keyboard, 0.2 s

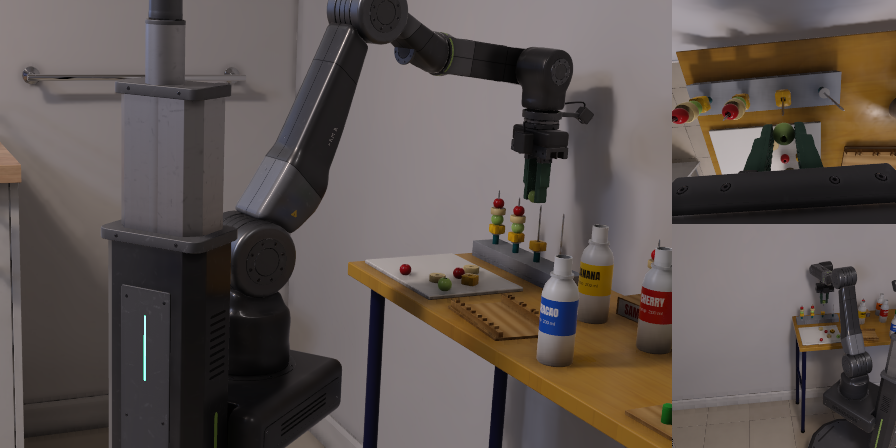R 375 376 1961, 0 100 0, 41 0 -91, 23. Base. Camera 1352, 1 22 98, 100 -4 0

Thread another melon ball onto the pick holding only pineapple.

> d7 f1 w3 x5
